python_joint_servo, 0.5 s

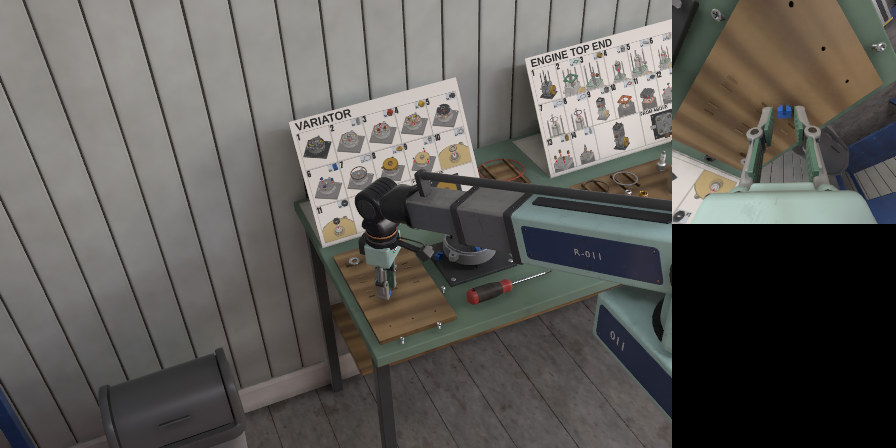R joints 63 74 94 94 0 -74 -19, 335 -555 28, 0 0 -100, 69 72 0, 26. Torso joints 673. Base. Camera 714 546 1120, -20 -76 -62, -94 33 -11
arm.servo_j([1.096, 1.297, 0.094, 0.094, -0.001, -1.295, -0.334])
arm.gripper.move(0.026)
torso.move(0.673)
base.move(0.000, 0.000, 0.000)

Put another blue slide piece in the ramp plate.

arm.servo_j([1.096, 1.292, 0.094, 0.094, -0.002, -1.290, -0.341])
arm.gripper.move(0.009)
